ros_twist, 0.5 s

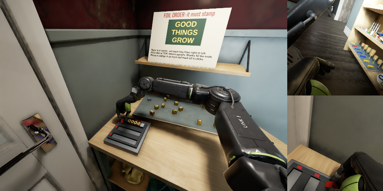R 539 -131 902, -21 23 -95, 73 68 0, 4, tips 16 33 125, 15 60 126, 6 44 74, -10 40 66, -22 39 59. L -62 380 401, -65 52 -56, 66 75 -7, 96, tips 15 12 123, 21 -106 124, 4 -106 125, -13 -107 122, -28 -104 102. Base. Head -26 31. Camera 101 -40 1296, 77 -38 -51, -44 -90 0

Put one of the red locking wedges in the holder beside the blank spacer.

right_twist: {linear: {x: 0.000, y: 0.000, z: 0.000}, angular: {x: 0.00, y: 0.00, z: 0.00}}
right_gripper: {position: 0.000}
right_thumb: {thumb_x: 0.007, thumb_y: 0.072, thumb_z: -0.034}
right_index: {index_x: 0.015, index_y: -0.069, index_z: -0.037}
right_middle: {middle_x: 0.000, middle_y: 0.000, middle_z: -0.011}
right_ring: {ring_x: 0.001, ring_y: 0.000, ring_z: -0.010}
right_little: {little_x: 0.003, little_y: 0.000, little_z: -0.009}
left_twist: {linear: {x: 0.000, y: 0.000, z: 0.000}, angular: {x: 0.00, y: 0.00, z: 0.00}}
left_gripper: {position: 0.096}
left_thumb: {thumb_x: 0.000, thumb_y: 0.000, thumb_z: 0.000}
left_index: {index_x: 0.000, index_y: 0.000, index_z: 0.000}
left_middle: {middle_x: 0.000, middle_y: 0.000, middle_z: 0.000}
left_ring: {ring_x: 0.000, ring_y: 0.000, ring_z: 0.000}
left_little: {little_x: 0.000, little_y: 0.000, little_z: 0.000}
cmd_vel: {linear: {x: 0.000, y: 0.000}, angular: {z: 0.000}}
head: {pan: 0.00, tilt: 0.00}
